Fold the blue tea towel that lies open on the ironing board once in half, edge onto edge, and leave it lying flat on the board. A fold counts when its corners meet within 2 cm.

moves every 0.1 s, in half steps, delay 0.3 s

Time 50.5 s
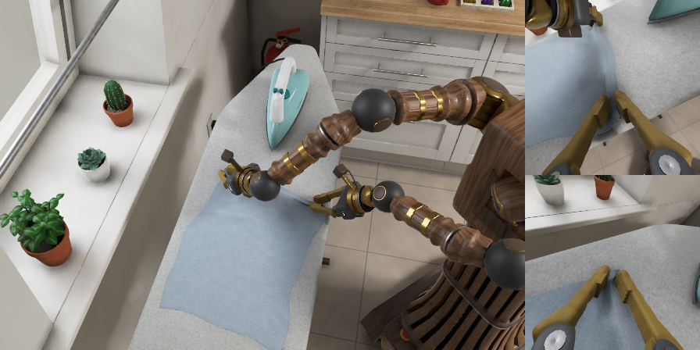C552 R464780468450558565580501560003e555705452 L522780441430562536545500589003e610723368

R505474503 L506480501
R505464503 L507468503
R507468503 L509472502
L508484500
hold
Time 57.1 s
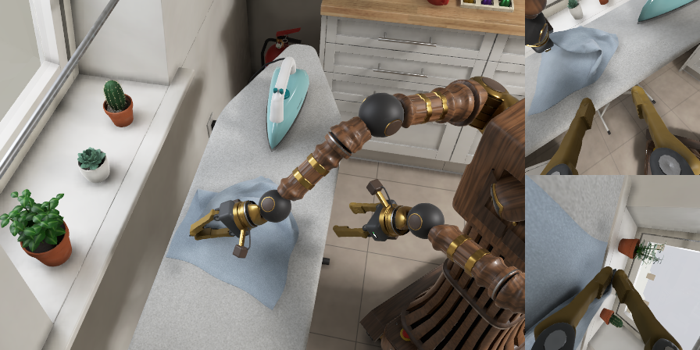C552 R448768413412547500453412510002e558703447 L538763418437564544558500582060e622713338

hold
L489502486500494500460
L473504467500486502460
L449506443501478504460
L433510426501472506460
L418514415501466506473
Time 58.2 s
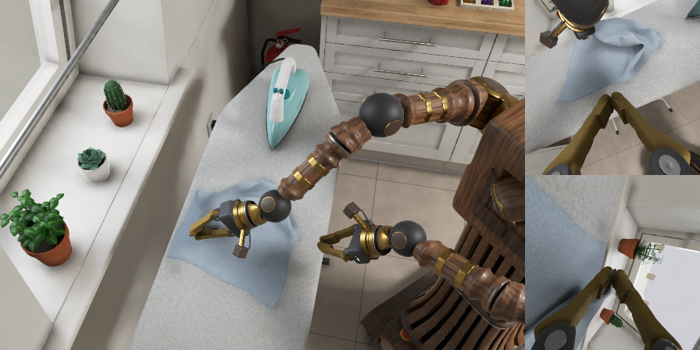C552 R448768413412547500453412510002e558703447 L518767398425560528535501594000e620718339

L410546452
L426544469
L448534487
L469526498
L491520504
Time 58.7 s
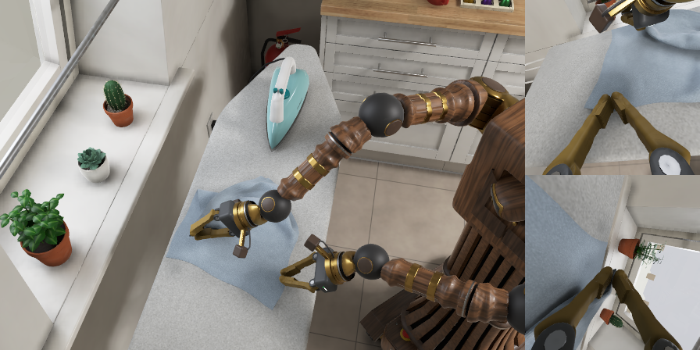C552 R448768413412547500453412510002e558703447 L497776385418556513515499599000e614729351

L508516507
L520508508
L528504508
L533504511
L540506514
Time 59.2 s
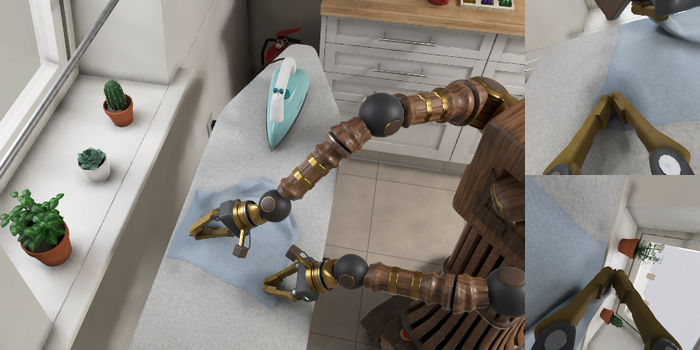C552 R448768413412547500453412510002e558703447 L490780384417555513515500599000e611735360

L544506515
L547508517
L547508517500498498500
L546508515
L544510515
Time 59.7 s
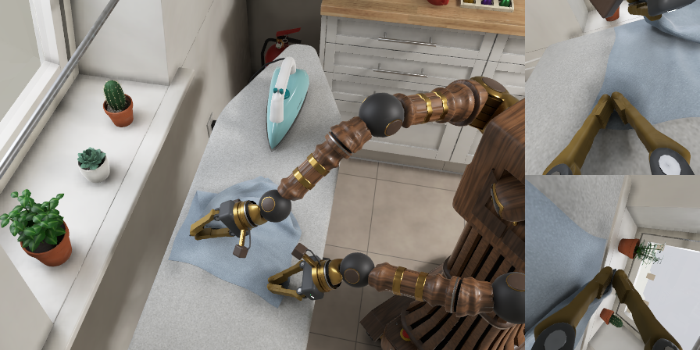C552 R448768413412547500453412510002e558703447 L494780385417554512515500599000e612732355

L542510514
L537510512
L533508511
L526508509
L520508508
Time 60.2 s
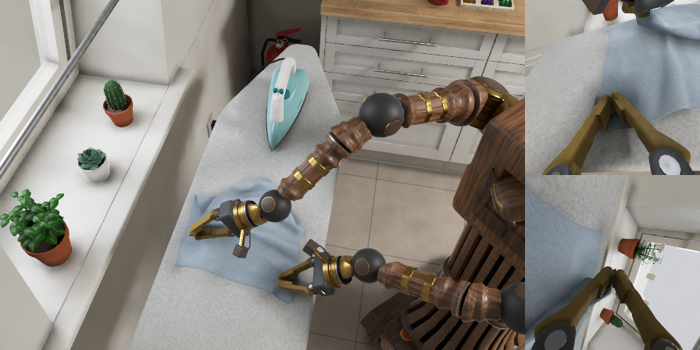C552 R448768413412547500453412510002e558703447 L500780387417554511514500599000e614731349

L518500506500502498500
L517490504499504496500
L521470502499508494500
L525448495499512494525
L542430485498516492500
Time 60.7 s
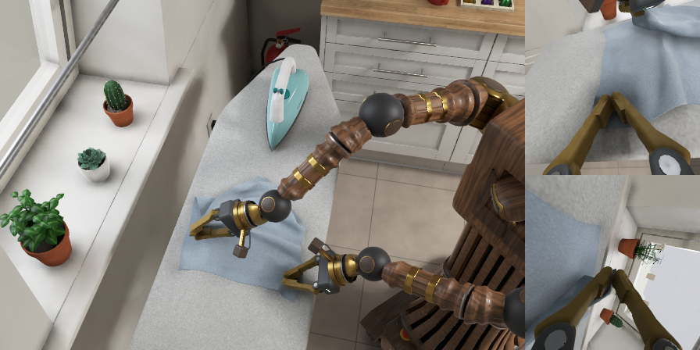C552 R448768413412547500453412510002e558703447 L502780388417555512515500599000e615730348

L558420473498520492535
L576416461496522491500
L588418455496524491512
L597426449496526491500
L600434444498526492513
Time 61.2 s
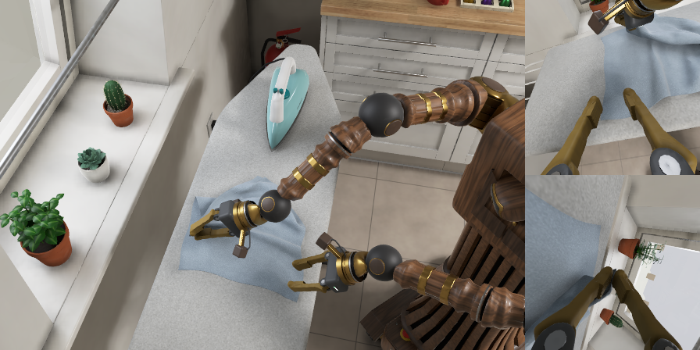C552 R448768413412547500453412510002e558703447 L509766383422559520526501597037e621718339

L599442444498524492500
L593448447499520494513
L582460454
L568470463
L544482478
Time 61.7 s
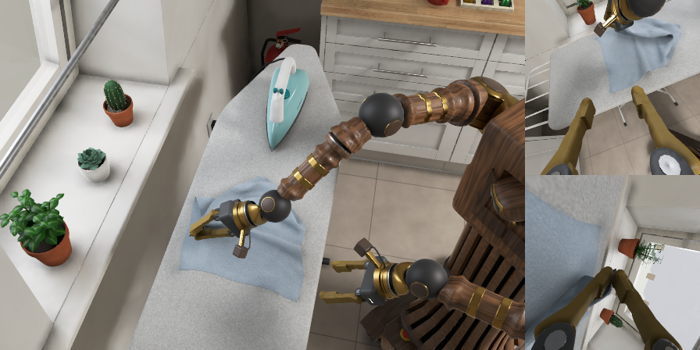C552 R448768413412547500453412510002e558703447 L528753371429563532541500591069e637710321

L523490491
hold
hold
hold
hold
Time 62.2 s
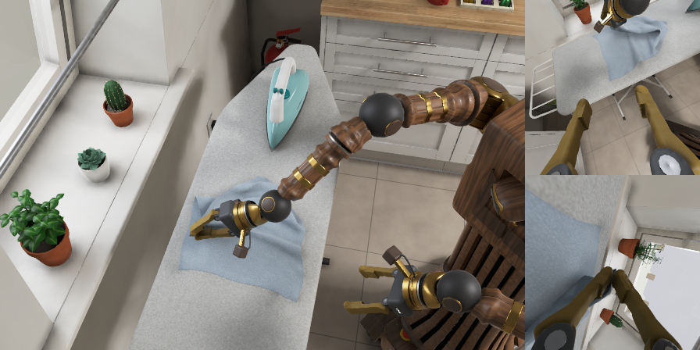C552 R448768413412547500453412510002e558703447 L537749366431564534544500590070e645709315

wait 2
Re481542508
R511498506e472544522
Re465548536
R508498509e465552538
Re465558538
Re470560531
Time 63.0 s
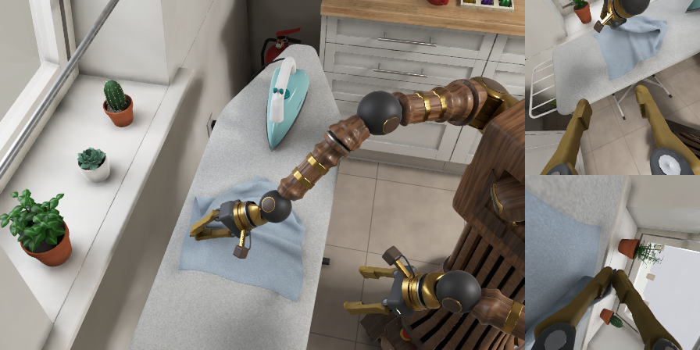C552 R449768413412547500453412509002e556703451 L537749366431564534544500590070e645709315

Re471564527
R504500499500498500500
R498506490500494502500
R491512479498488502500
R489520470498484502500
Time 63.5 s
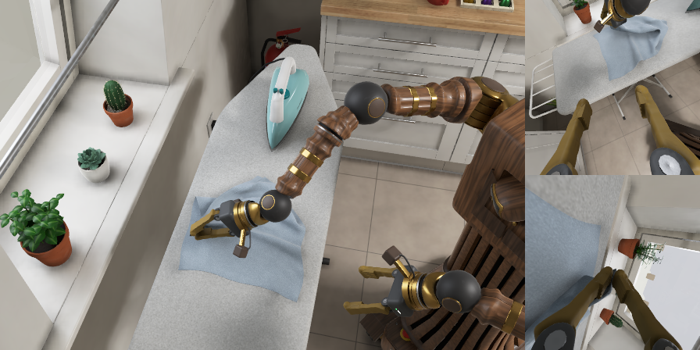C552 R448768413412547500453412509002e551707461 L537749366431564534544500590070e645709315

R489524466498484502500
R490528463498482502500e494600460
R493526467498484502500e498600460
R497524474500486502500e502600463
R499518478500490502500
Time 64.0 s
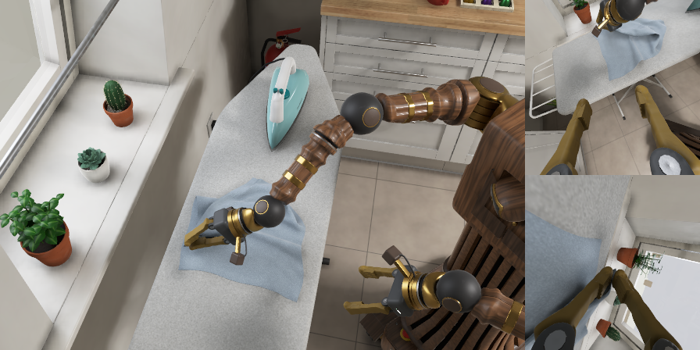C552 R444772406412547491453412506002e550716457 L537749366431564534544500590070e645709315

R502508491504494501513
R514512497502498498500
R520508508
hold
hold
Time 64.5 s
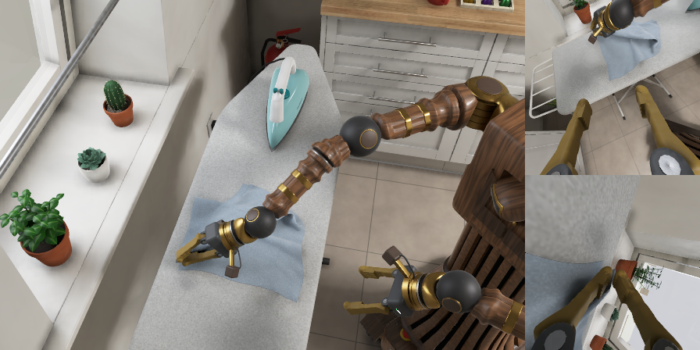C552 R439777401413547486453412501015e550728452 L537749366431564534544500590070e645709315

hold
R557520478489498496500
R551496479491498504500
R546460486496498509500
R538438498502500508511e508466488
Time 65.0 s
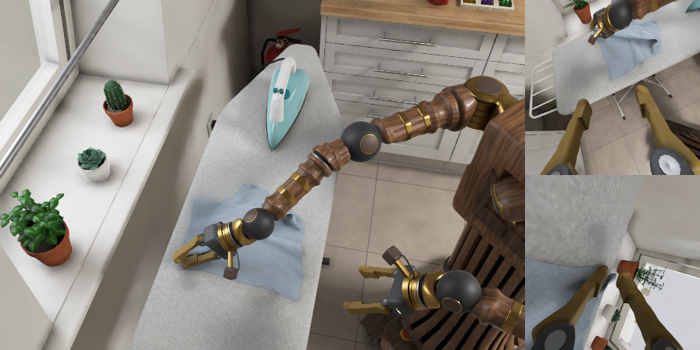C552 R440778400413547485452412503014e551729452 L537749366431564534544500590070e645709315

R542418514490512502500
R553420528474524491513
R554428544458540484500
R551440559447550481500
R551450567441558482500
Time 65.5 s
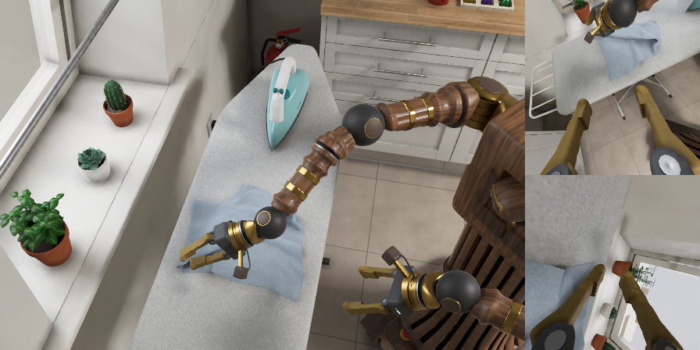C552 R447767397412544485454412511030e552713455 L537749366431564534544500590070e645709315

R550456571439562482500
R549464575439564484500
R547470578440566486500
R548476580443566490500
R548480582443568492500
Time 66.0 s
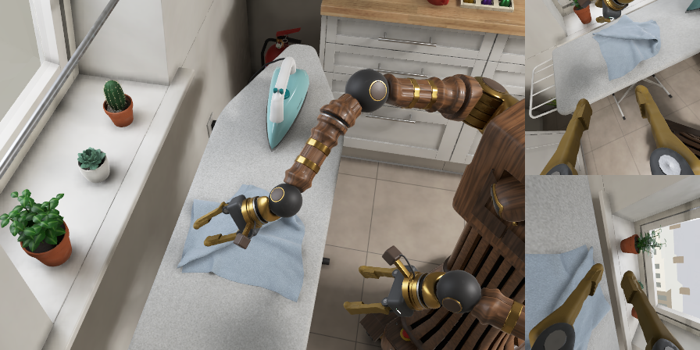C552 R457757410415552500459433562030e553700466 L537749366431564534544500590070e645709315

R547486584444570496500e500496518
R547492586444570498500
R547498586447572501500
R547502586449572503500
R547508588452570506500
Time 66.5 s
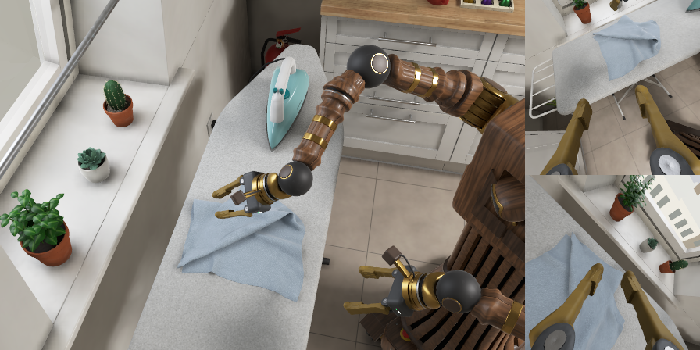C552 R466753426421560516495468595030e555693477 L537749366431564534544500590070e645709315

R550514590459564507500
R551524593470546504500
R551536593 L505498503
R541544577
R533548556
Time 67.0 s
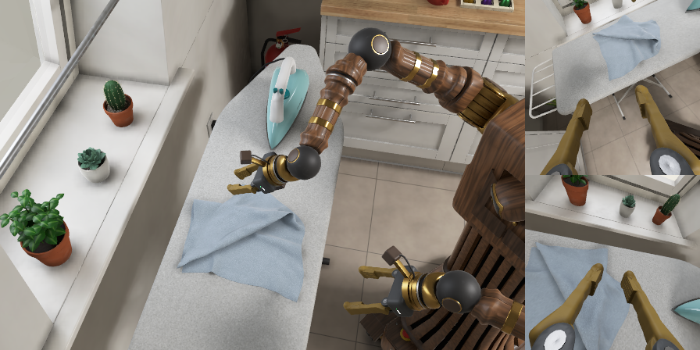C552 R475755443430565529539501592030e556691489 L537749366431564534544500590070e645709315

R519534531
R510518516
hold
hold
hold
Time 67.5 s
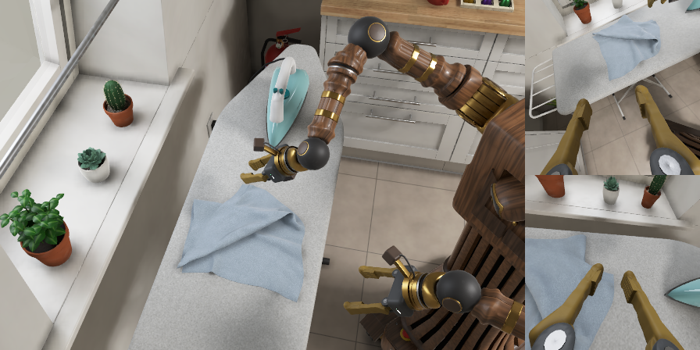C552 R481763454431566530543503590030e557693498 L537749366431564534544500590070e645709315

R498506502502510500500
R493514504502522500500
R486526503504536499500
R484534503504544501500
R487542505507552503500
R491548506507556503500
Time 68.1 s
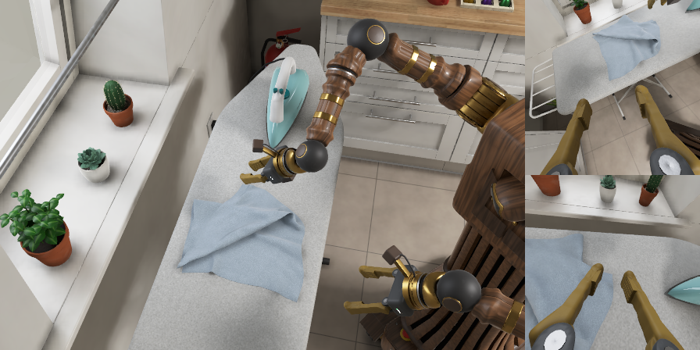C552 R480765454434566536549502587030e555695493 L537749366431564533544500590070e645709315

R495546505507548505500
R501542504505536503500
R503534503505522503500
R503526505
R503522503
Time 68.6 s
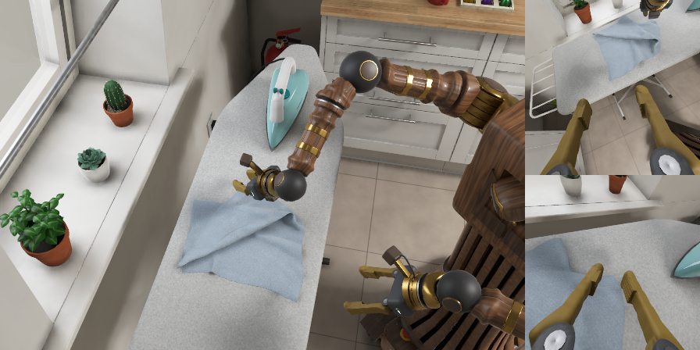C552 R476774455450563560577500564030e550705475 L537749366431564533544500590070e645709315

R503518503
R505512503
R505508503
R502508502
R498508498500498498490
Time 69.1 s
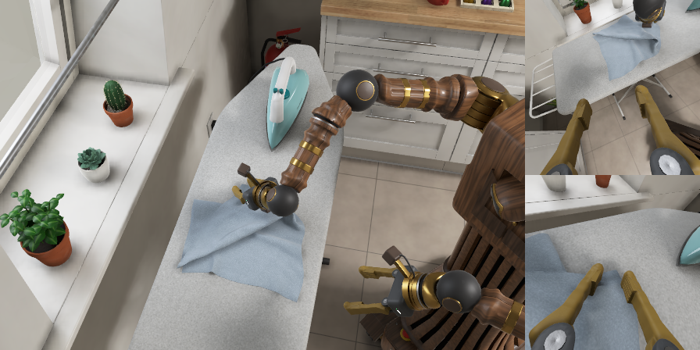C552 R476780455454561564581499558030e549709471 L537749366431564534544500590070e645709315

R495508497500498498490
R492508493500500498490
R495508497500500500490
R497508497498500500490
R500508500500500498494
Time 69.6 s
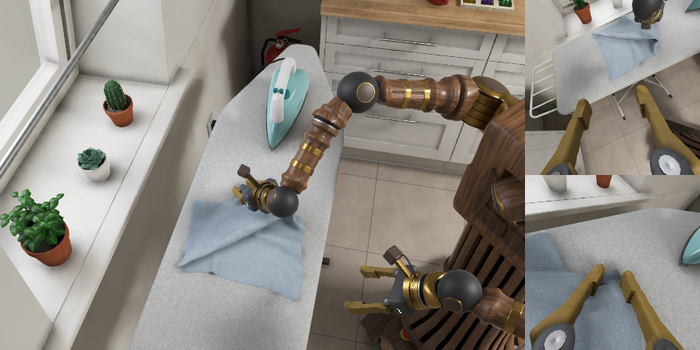C552 R475780454454561564581500559020e549710470 L537749366431564534544500590070e645709315

R502508502500498498495
R503500503
R502490502
R500478500
R498466498
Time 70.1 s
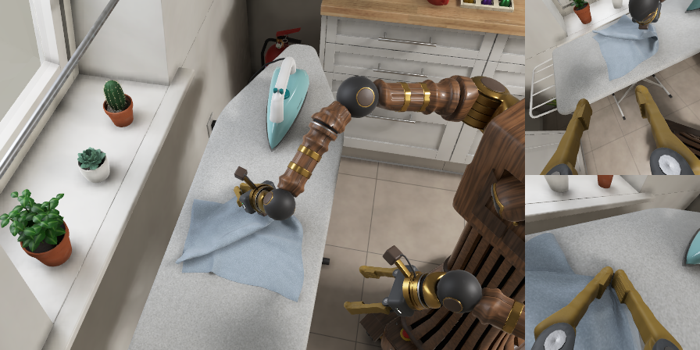C552 R474780453454561565581500559002e549711469 L537749366431564534544500590070e645709315

R500468500
hold
hold
hold
hold
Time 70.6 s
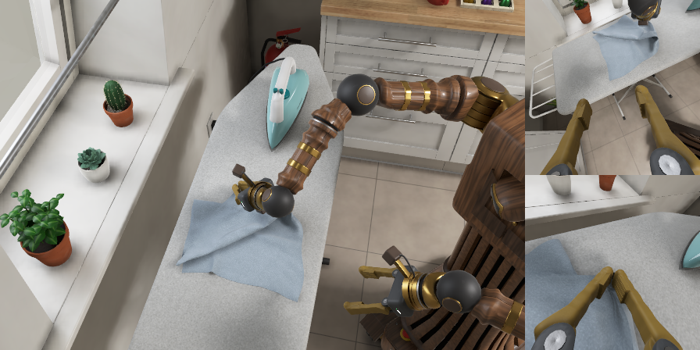C552 R473776453454561564581499559002e549709469 L537749366431564534544500590070e645709315

R503482497498490502500
R499468488500480502500
R500452480503464497500
R500446471509452492500
R503442465516440488500
R505444458523432485500
